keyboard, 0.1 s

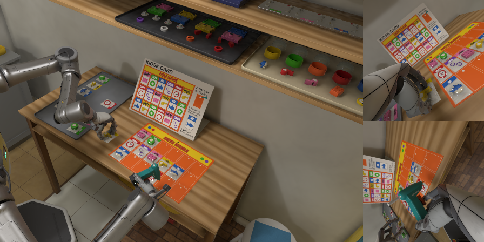R -81 935 668, -61 0 80, 38 88 29, 42, tips 14 26 137, 28 104 137, 5 64 129, -14 65 127. L -262 979 938, 1 100 0, -61 0 -79, 42, tips 14 -22 134, 26 -80 135, 6 -80 135, -11 -46 60. Base. Camera 1063, 6 68 74, 100 -9 0

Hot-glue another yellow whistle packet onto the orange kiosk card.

R> x15 L> d15 s18 x15
